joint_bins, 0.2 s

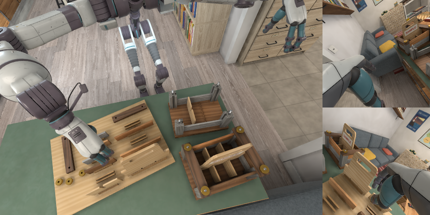R joints 143 59 -99 91 90 -59 15, 865 -338 980, 0 1 -100, 95 32 1, 19, tips 21 38 153, 34 77 154, 9 78 154. L joints 84 72 -13 110 72 -94 24, 679 498 1046, 0 1 -100, -100 -1 0, 119, tips 21 14 152, 30 -130 154, 6 -130 154. Torso joints 275. Camera 1088 -155 1523, -49 11 -86, 34 94 -7

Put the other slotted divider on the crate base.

122 127 125 114 123 133 131 41 128 128 128 128 128 128 128 128 128 127 128 128 128 128 128 128 255 128 128 128 128 128 128 128 128 128 129
